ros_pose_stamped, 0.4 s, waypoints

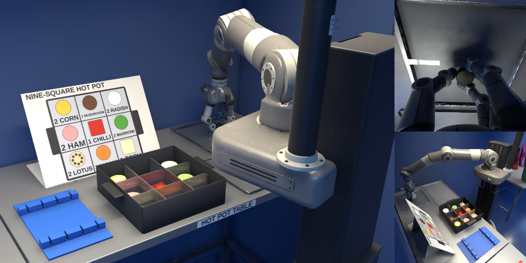R 637 -465 34, 0 -1 -100, -21 -98 1, 32, tips 0 -19 175, 30 0 174, 0 36 178, -30 3 176. Base. Camera -430 878 725, 61 -70 -38, -75 -67 3
pose: {position: {x: 0.6370, y: -0.4655, z: 0.0339}, orientation: {x: 0.994, y: -0.107, z: 0.000, w: 0.004}}
gripper: {position: 0.0320}
thumb: {thumb_x: 0.0000, thumb_y: -0.0188, thumb_z: 0.1746}
index: {index_x: 0.0303, index_y: -0.0005, index_z: 0.1737}
middle: {middle_x: 0.0000, middle_y: 0.0365, middle_z: 0.1778}
ring: {ring_x: -0.0303, ring_y: 0.0030, ring_z: 0.1757}
base: {forward: 0.0000, left: 0.0000, turn_left: 0.000}

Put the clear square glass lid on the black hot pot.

pose: {position: {x: 0.6368, y: -0.4666, z: 0.0464}, orientation: {x: 0.994, y: -0.107, z: 0.000, w: 0.000}}
gripper: {position: 0.0173}
thumb: {thumb_x: 0.0000, thumb_y: -0.0023, thumb_z: 0.1675}
index: {index_x: 0.0303, index_y: -0.0013, index_z: 0.1737}
middle: {middle_x: 0.0000, middle_y: 0.0184, middle_z: 0.1737}
ring: {ring_x: -0.0303, ring_y: 0.0028, ring_z: 0.1759}
